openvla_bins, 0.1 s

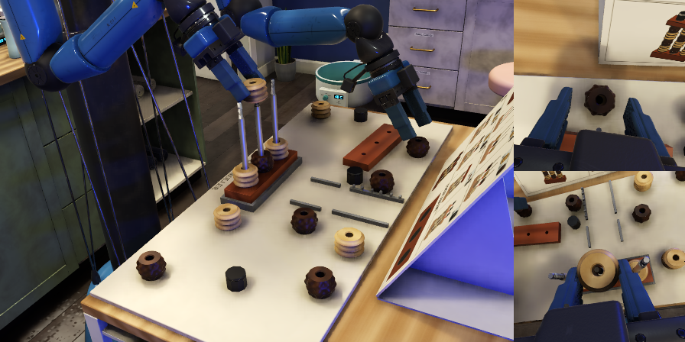R -14 -148 963, 61 78 15, -50 52 -69, 43. L 313 -89 1089, 48 87 12, -62 43 -66, 62. Base. Camera 559, -7 -86 -50

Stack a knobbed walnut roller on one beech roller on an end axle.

128 129 129 128 128 128 91 128 128 128 128 128 128 168 128 128 128
